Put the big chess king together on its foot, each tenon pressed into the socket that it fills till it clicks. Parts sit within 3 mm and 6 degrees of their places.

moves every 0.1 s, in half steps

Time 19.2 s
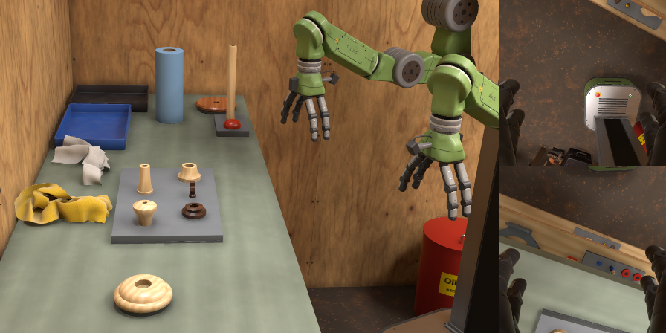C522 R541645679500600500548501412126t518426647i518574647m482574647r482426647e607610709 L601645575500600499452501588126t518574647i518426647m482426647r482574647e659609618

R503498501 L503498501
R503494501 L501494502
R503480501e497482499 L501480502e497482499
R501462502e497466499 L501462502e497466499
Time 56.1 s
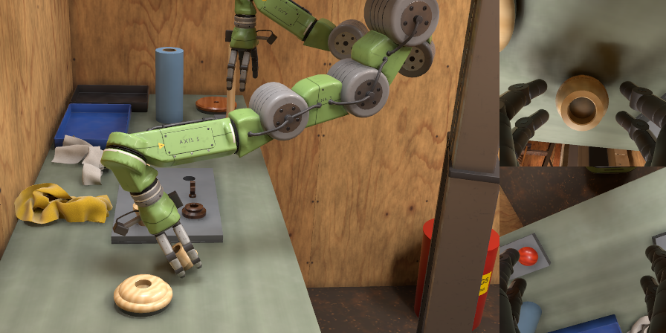C522 R500627724500600501476501403126t518426647i518574647m482574647r482426647e569591702 L474674556543589514468501595075t519546647i518455647m482454646r482546647e519601574

L497504499508500479500
L500502500506500484500
L502502499504502489500
L507502501503502492500
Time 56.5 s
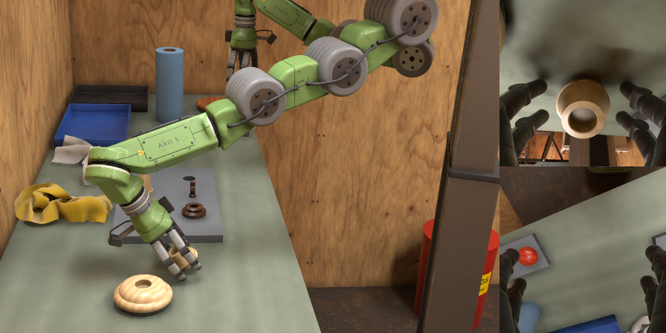C522 R500627724500600501476501403126t518426647i518574647m482574647r482426647e569591702 L474675556553583517468500595075t519546647i518455647m482454646r482546647e508593569

hold
hold
Li500499500
hold
hold
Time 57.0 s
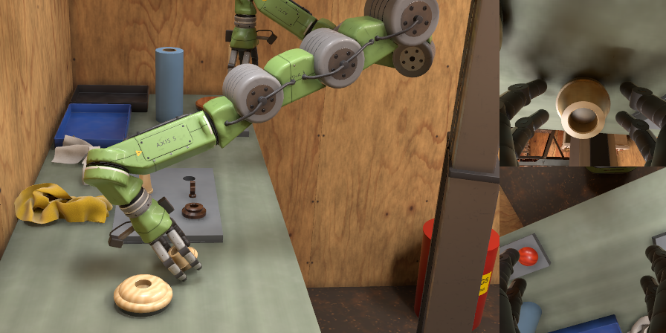C522 R500627724500600501476501403126t518426647i518574647m482574647r482426647e569591702 L474675556554582518469500595076t519546647i518454647m482454646r482546647e506591569

hold
Lt500495500i500505500m500506500r500495500
Lt500489500i500511500m500511500r500489500e493486499
L505498502t500488500i500512500m500512500r500488500
Lt500488500i500512500m500512500r500488500
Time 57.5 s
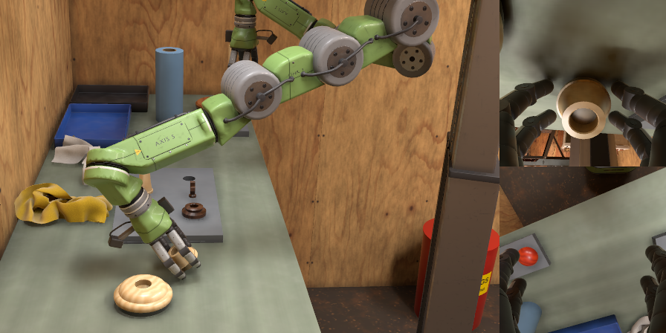C522 R500627724500600501476501403126t518426647i518574647m482574647r482426647e569592702 L474675555554582517469500595057t519535647i518462647m482464646r482536647e505589568

Lt500496500i500504500m500503500r500496500
Lt500496499i500508499m500507499r500493499
Lt500492498i500514497m500512497r500488497
Lt500491498i500515497m500513497r500487497
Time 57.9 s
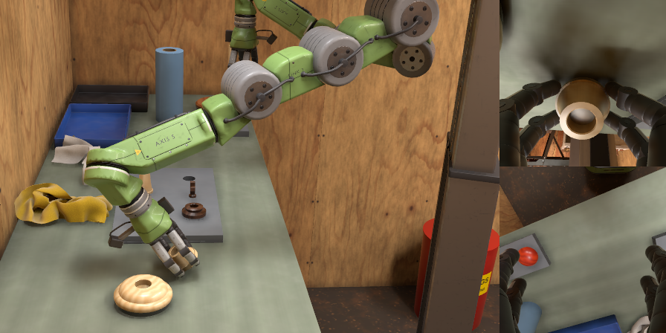C522 R500627724500600501476501403126t518426647i518574647m482574647r482426647e569591702 L474675556554582517469500595044t519530646i518470646m482470646r482530646e505589568

Lt500492499m500512498r500488498
hold
hold
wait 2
L504496505
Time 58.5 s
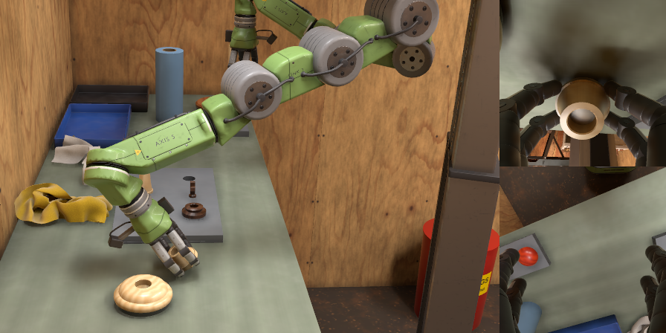C522 R500627724500600501476501403126t518426647i518574647m482574647r482426647e569591702 L474675556554582518469500595042t519529646i518471646m482471646r482530646e505589568

hold
hold
hold
L505494502e503510501
L503492503e506516504
